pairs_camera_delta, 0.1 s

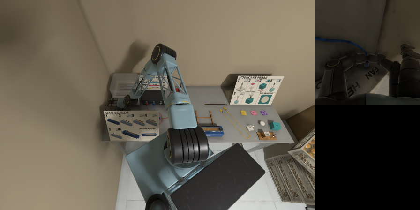R -394 11 1249, -65 21 73, -74 -36 -56, 0, tips 0 -14 157, 30 99 175, 0 9 159, -30 94 177. Base. Head -32 57. Camera 1096, 0 -54 -84

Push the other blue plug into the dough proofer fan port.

position x=-1 y=-6 z=+3 rotation rx=+0.1 ry=+0.0 rz=+0.0 thumb thumb_x=+0 thumb_y=+13 thumb_z=-7 index index_x=+0 index_y=+0 index_z=+0 middle middle_x=+0 middle_y=-20 middle_z=-13 ring ring_x=+0 ring_y=+0 ring_z=+0 | base forward=+0 left=+0 turn_left=+0.0
